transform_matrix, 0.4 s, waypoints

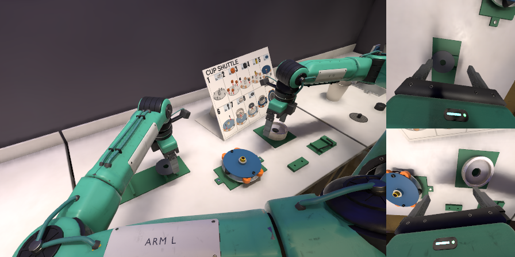R 480 -77 973, 0 0 -100, 29 -96 0, 110. L 541 326 938, -1 -13 -99, -100 1 1, 90. Base. Camera 80 485 1471, 68 -36 -64, -47 -88 0
right matrix: 0.958 0.286 0.001 0.480 0.286 -0.958 0.000 -0.077 0.001 0.000 -1.000 0.973; gripper: 0.110
left matrix: -0.004 -1.000 -0.009 0.541 -0.992 0.006 -0.126 0.326 0.126 0.008 -0.992 0.938; gripper: 0.090
base: 0.000 0.000 0.000

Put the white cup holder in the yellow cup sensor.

right matrix: 0.965 0.263 -0.002 0.521 0.263 -0.965 0.003 -0.149 -0.001 -0.003 -1.000 0.958
left matrix: 0.030 -1.000 0.000 0.559 -0.999 -0.030 -0.042 0.333 0.042 0.001 -0.999 0.921
